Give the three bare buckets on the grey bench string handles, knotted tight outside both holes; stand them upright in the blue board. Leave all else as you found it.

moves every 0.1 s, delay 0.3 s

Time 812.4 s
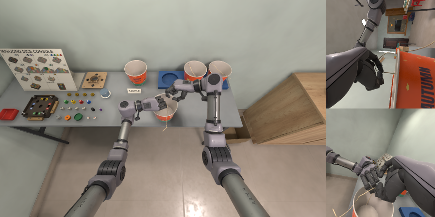C562 R512635341448584484417455532005t515532608i522561610m505544574r489540566l473537559e554627266 L503652344567544559427552544000t514458609i521451610m505455562r488457556l472460551e448638252 E500562

R506526495508491483500 L505479476496502514500
R499533489510486479500 L508484471498502509500
R496535483511482477500 L510489475499502504500
R497533480510479476500 L507495484
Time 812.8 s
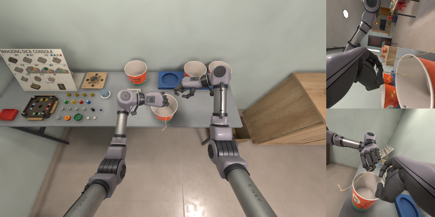C562 R524639345464592486409469528008t515530608i522563610m505544574r489540566l473537559e558622270 L503643341551566555415532542000t514458609i521451610m505455562r488457556l472460551e449637253 E500562

R498526481508480478500 L504497492499501500500
R499517486505485484500 L502499497
R500508492503491491500
R500503496501496496500
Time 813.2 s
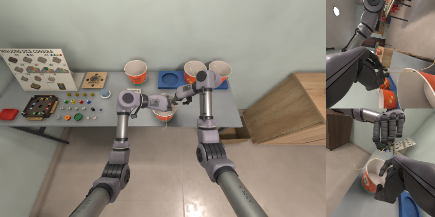C562 R525653339497600496400497501012t515528608i523565610m505544574r489540566l473537559e545624267 L507638331546571553413525543000t514458609i521451610m505455562r488457556l472460551e454639249 E500562

hold
hold
hold
B500500502
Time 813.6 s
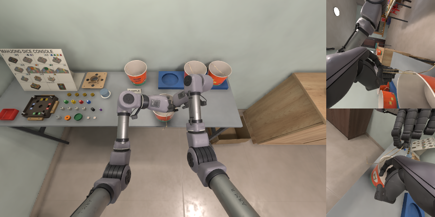C562 R525658335513599502402513486012t515527608i523565610m505544574r489540566l473537559e537625265 L507638330546572552413525543000t514458609i521451610m505455562r488457556l472460551e454639249 E500562

B500500511
B501500527
B502500545
B502500558
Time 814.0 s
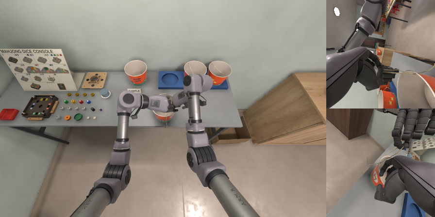C562 R525658335513599502402513486012t515527608i523565610m505544574r489540566l473537559e536625265 L507638330546572552413525542000t514458609i521451610m505455562r488457556l472460551e453639248 E500562

B502500564
B502500563
B502500556
B502500541
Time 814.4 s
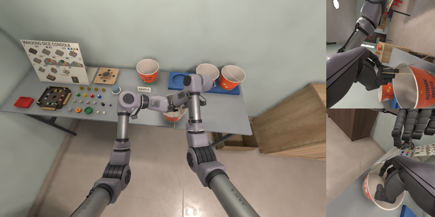C562 R515661335513599502403513482012t515527608i523565610m505544574r489540566l473537559e529628265 L497641329544572554411525539000t514458609i521451610m505455562r488457556l472460551e447642243 E500562

B501500524
L501500500
R501500500
hold
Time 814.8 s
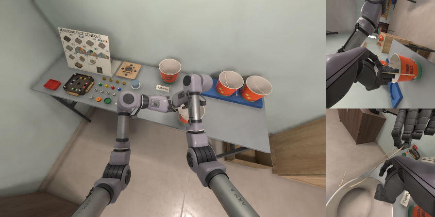C562 R524660330513599502402513484012t515527608i523565610m505544574r489540566l473537559e538627260 L506640325545572553412525541000t514458609i521451610m505455562r488457556l472460551e455641241 E500562

hold
hold
hold
hold
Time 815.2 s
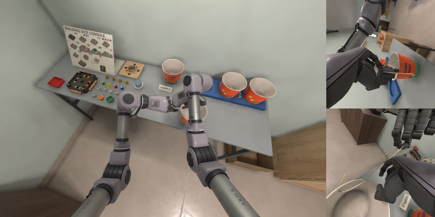C562 R527660329513599502402513486012t515527608i523565610m505544574r489540566l473537559e539627259 L509640324546572552413525543000t514458609i521451610m505455562r488457556l472460551e456641242 E500562

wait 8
R501508500
R502517501
R503523501
R503522501
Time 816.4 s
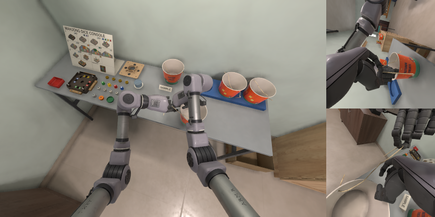C562 R527660329513599502402513486012t515527608i523565610m505544574r489540566l473537559e540627258 L509640324546572552413525543000t514458609i521451610m505455562r488457556l472460551e456641242 E500562

R503518500
R502512500
hold
hold
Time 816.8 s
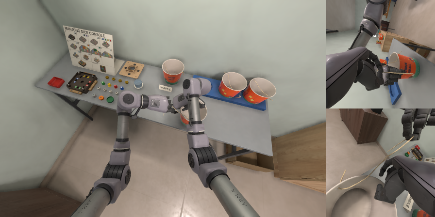C562 R528668330513599501402513486012t515527608i523565610m505544574r489540566l473537559e541628258 L509640324546572552413525543000t514458609i521451610m505455562r488457556l472460551e456641242 E500562

R500500500
hold
Rt500502500i500499500
Rt500505500i499495500
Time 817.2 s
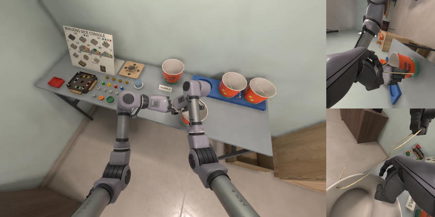C562 R528671330513599502402513486012t515527608i523565610m505544574r489540566l473537559e541629257 L509640324546572552413525543000t514458609i521451610m505455562r488457556l472460551e456641242 E500562

Rt500506500
Rt500504500i499495500
Ri499495500
Rt500501500i499495500
Rt500502500i499494500
Rt500503500i499494500
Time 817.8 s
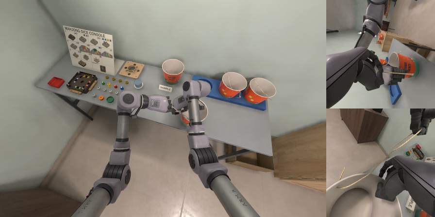C562 R528671330513599502402513486004t515533608i522561610m505544574r489540566l473537559e541629257 L509640324546572552413525543000t514458609i521451610m505455562r488457556l472460551e456641242 E500562

Rt500499500i499494499
Rt500501499i500499498m500500499
Rt501503498i500499497m500500497r500500497l500500498
hold
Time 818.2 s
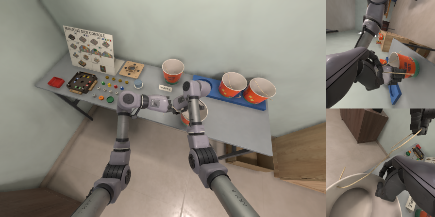C562 R528671330513599502402513486000t515534609i521553610m505544575r489540566l473537559e541629257 L509640324546572552413525543000t514458609i521451610m505455562r488457556l472460551e456641242 E500562

Rt501505498i500497499m500500497r500500497l500500497
Rm500500497r500500497
Rt500504499m500500497r500500497l500500498
Rt500504499m500500497l500500498
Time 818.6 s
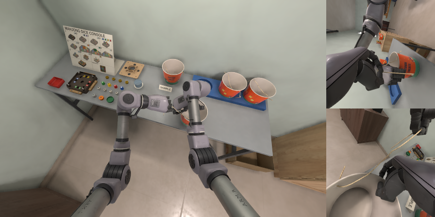C562 R528671330513599502402513486000t516535608i521551607m505544573r489540564l473537558e541629257 L509640324546572552413525543000t514458609i521451610m505455562r488457556l472460551e456641242 E500562

Ri500498500m500500497r500501497l500500498
Rm500500497l500501498
Rt500503499i500497499m500500497l500501498
Rt500503499r500501499
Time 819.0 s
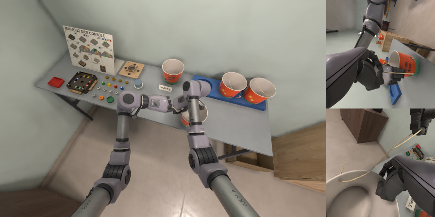C562 R528671330513599502402513486000t516536608i521550608m505545568r489540560l473537555e541629257 L509640324546572552413525543000t514458609i521451610m505455562r488457556l472460551e456641242 E500562

Rm500500498l500501499
Rr500501499
hold
Rt500502500i500499500m500500501r500500501
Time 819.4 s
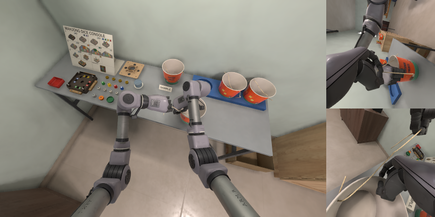C562 R528671330513599502402513486000t516537608i521549608m505545565r488541558l473538553e541629257 L509640324546572552413525543000t514458609i521451610m505455562r488457556l472460551e456641242 E500562

Rm500499502l500500501
Rm500499503r500499502l500500502
Ri500498499r500499502
hold
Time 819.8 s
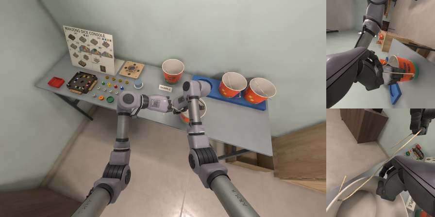C562 R528671330513599502402513486000t515538608i521549608m505544565r488542558l473539553e541629257 L509640324546572552413525543000t514458609i521451610m505455562r488457556l472460551e456641242 E500562

hold
hold
Ri500497499
hold
Rt501503499
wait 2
R500501503500504500500 L500500501
R500501508500509500500 L500500503
R501501515500518500500i500497498 L500501507
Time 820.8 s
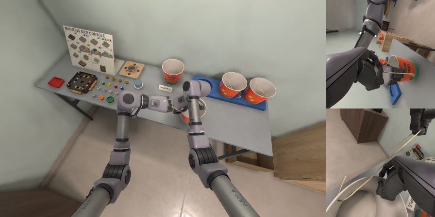C562 R528671330513599502402513486000t516537608i521549609m505544567r488541560l473539554e541629257 L509640324546572552413525543000t514458609i521451610m505455562r488457556l472460551e456641242 E500562

R502501522500527500500m500500499r500501499l500500499 L500501510
R503501527500534500500t501504498i500496497r500501498 L501501511
R505501529500537500500m500501499l500500498 L501501512
R509500527501538500500m500501499 L501502513
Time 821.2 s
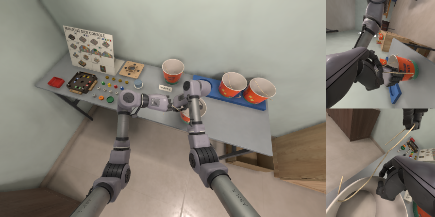C562 R528671334513599499401513505000t516537608i521549609m505544567r488541560l473539554e542629258 L509640326546572552413525543000t514458609i521451610m505455562r488457556l472460551e456641243 E500562

R512500525501537500500t501504499r500500499 L500501513
R514500523501537500500 L500501512
R516500521501537499500 L500501513
R518500518501538499500 L501501513
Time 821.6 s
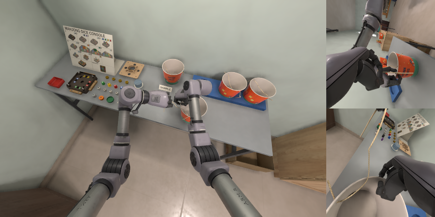C562 R532671346510599492421513560000t516538608i521548608m505545565r488542558l473539552e543628259 L509641332546572552413525543000t514458609i521451610m505455562r488457556l472460551e455637248 E500562

R520500515500538500500 L501501513
R521501511500538500500 L501502513
R522500509501538499500 L500501513
R522501505501538499500 L500501512
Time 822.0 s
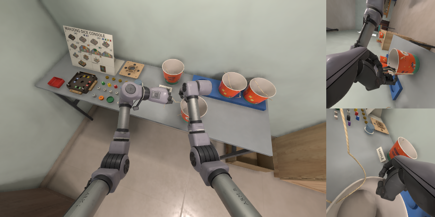C562 R538671353505599488457513590000t516537608i521548608m505545565r488542557l473539552e543628259 L509641337546572552413525543000t514458609i521451610m505455562r488457556l472460551e455635252 E500562

R522501501500538500500 L500501513
R521500497500537500500 L501502513
R520500494500537499500 L501501513
R518501492500537499500 L500502512
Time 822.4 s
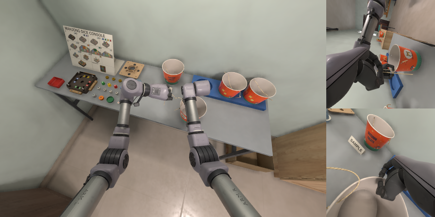C562 R547671357498599488512513599000t516537608i521548608m505545565r488542557l473539552e542628259 L509642343546572552413525543000t514458609i521451610m505455562r488457556l472460551e455631256 E500562

R516501489500537500500 L500501513
R514501486500537500500 L501501513
R512501484499537500500 L501501512
R509500482499538500500 L500501511
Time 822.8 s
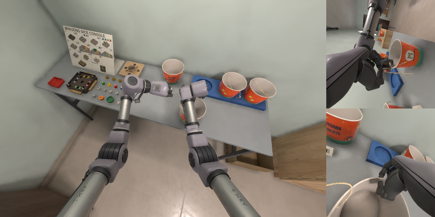C562 R556671354491599491567513574000t516537608i521548608m505545565r488542557l473539552e541628258 L509643349546572552413525543000t514458609i521451610m505455562r488457556l472460551e454626262 E500562

R506501481499537500500 L500501509
R502501480500536500500 L500501505
R500500481500534500500
R498501484499527500500
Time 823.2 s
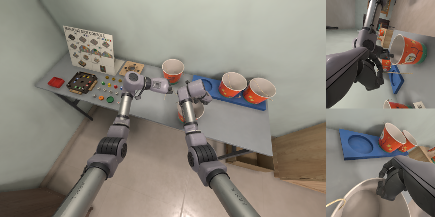C562 R560671346487599497595513528000t516537608i521548608m505545565r488542557l473539552e540627259 L510643354546572552413525543000t514458609i521451610m505455562r488457556l472460551e454621266 E500562

R499501490499517500500 L500500500
R499500495499509500500
Rt501503499i500498498 L500500500
Rt501502499i500498499m500499501r500500501l500500501
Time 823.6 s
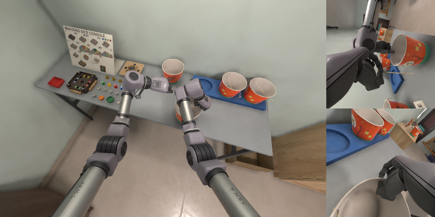C562 R560671340487599502599513490000t516537608i521549608m505545565r488542557l473539552e539625260 L510643354546572552413525543000t514458609i521451610m505455562r488457556l472460551e454621266 E500562

Rm500499502r500500502
Rl500500502
Rm500500502r500499502
R500501500
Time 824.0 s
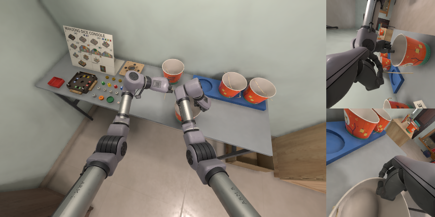C562 R559671340487599502598513487000t516537608i521549609m505544566r488542558l473539553e539625261 L510643354546572552413525543000t514458609i521451610m505455562r488457556l472460551e454621266 E500562

R501501500t501503499i500497498
Ri500496498m500500501
Rt501504499r500501499
Rt501503499l500500499
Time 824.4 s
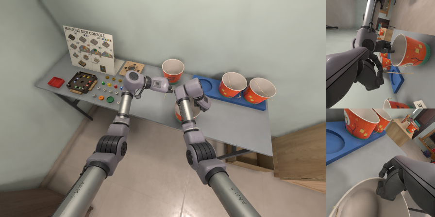C562 R560671340487599502598513487000t516537608i521549609m505544567r488541560l473539554e539625261 L510643354546572552413525543000t514458609i521451610m505455562r488457556l472460551e454621266 E500562

Rt501504498i500496497m500500499
Rr500500499
Rl500500499
Rm500500499r500500499
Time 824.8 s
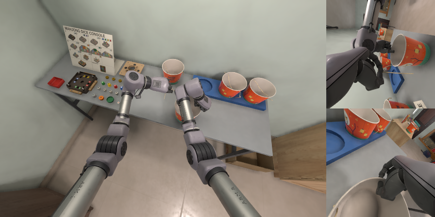C562 R560671340487599502598513487000t516537609i521548609m505544567r488542559l473539554e539625261 L510643354546572552413525543000t514458609i521451610m505455562r488457556l472460551e454621266 E500562

hold
Rt501504499
Rt501503499i500498498
Rm500500501r500500501l500500501
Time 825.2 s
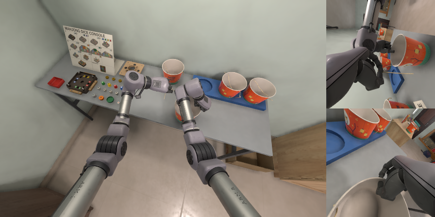C562 R560671340487599502598513487000t516537608i521548608m505544565r488542558l473539553e539625261 L510643354546572552413525543000t514458609i521451610m505455562r488457556l472460551e454621266 E500562

Ri500498499m500500502
hold
Rm500500502r500499501l500500501
Rt501502499
Rt500501500i500499500m500500501r500500501
Rt500499500i500501500m500500499r500501499l500500499
Rr500501499
